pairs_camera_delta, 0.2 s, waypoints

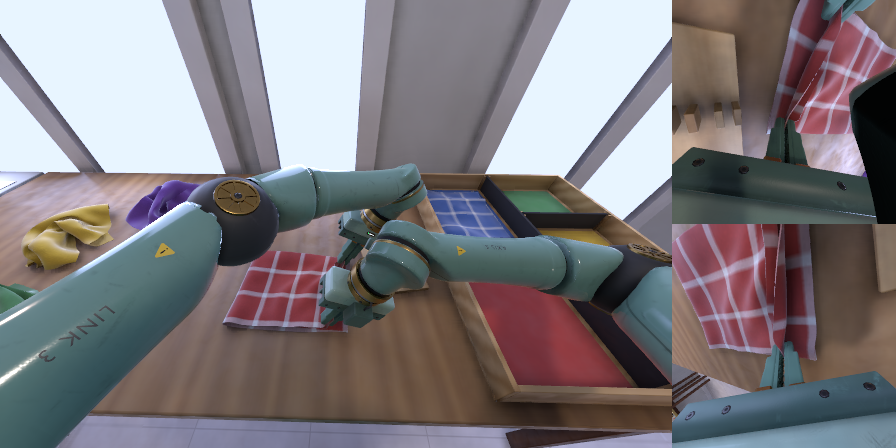R -12 173 420, -47 64 61, 88 34 32, 4. L 19 79 524, -47 69 55, -88 -36 -30, 2. Base. Head 0 42. Camera 431, 0 -74 -67

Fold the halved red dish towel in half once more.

R: position x=-1 y=+0 z=-1 rotation rx=-0.3 ry=-0.2 rz=-0.1 grip=-4 | L: position x=-1 y=+0 z=+1 rotation rx=+0.3 ry=+0.1 rz=+0.0 grip=-2 | head pan=+0.1 tilt=+0.0
